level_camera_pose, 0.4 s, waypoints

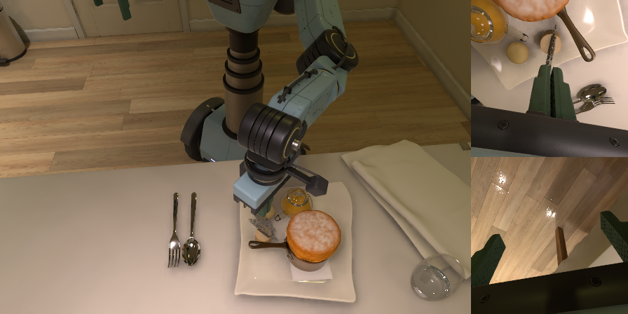R -326 401 837, 0 100 0, 76 0 -65, 110. L 40 544 326, 0 100 2, -66 2 -75, 2. Camera 684, -2 77 64, 100 2 0
R418600459500600500576500435110 L510636332500600502434502425002

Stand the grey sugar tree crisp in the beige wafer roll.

L510636332500600502434502425026
